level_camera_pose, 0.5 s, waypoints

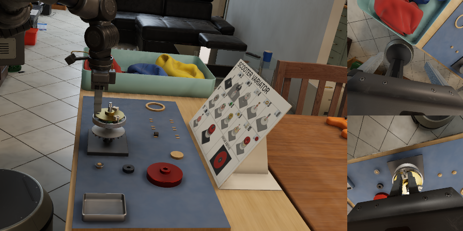R -160 484 1109, 0 100 0, -19 0 98, 15. L -319 299 1624, 0 100 0, 52 0 -85, 110. Base. Camera 623, 5 40 92, 99 -13 0
R460621527500600500481500598015 L420575656500600500552500415110 B500500500

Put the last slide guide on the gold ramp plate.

R460622527500600500481500598013
